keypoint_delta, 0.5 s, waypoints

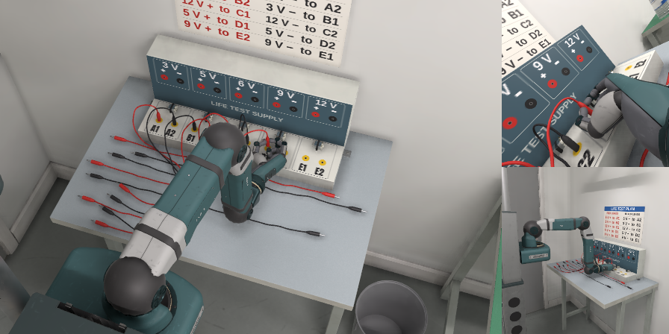R 50 1443 1055, -15 5 99, 99 -2 16, 0, tips 18 36 106, 19 56 107, 7 46 63. Base. Camera 1517, 0 83 55, 100 0 0

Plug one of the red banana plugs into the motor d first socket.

R501502495501501501501501501t500508497i502491494m500500500 B500500500
